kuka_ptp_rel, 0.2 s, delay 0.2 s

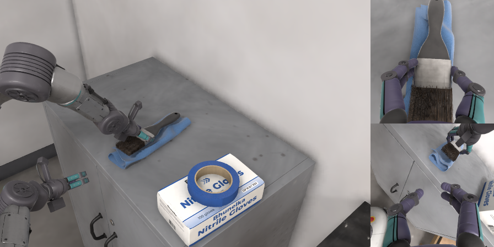R joints 81 16 78 128 20 47 -59, 242 124 62, 30 81 -50, 85 2 53, 23, tips 0 -18 96, 8 17 96, -8 17 97. L joints 129 -22 -25 119 46 6 102, 351 318 46, 33 58 -75, 82 -57 -7, 44, tips 0 29 96, 8 -24 97, -8 -27 97. Torso joints 339. Camera 533 -398 662, -8 78 -62, 99 10 1

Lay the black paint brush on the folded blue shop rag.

R: GRIP(23.6)
L: PTP_REL {A1 -0.95, A2 0.43, A3 0.26, A4 -0.45, A5 0.12, A6 0.76, A7 0.15}
L: GRIP(28.8)
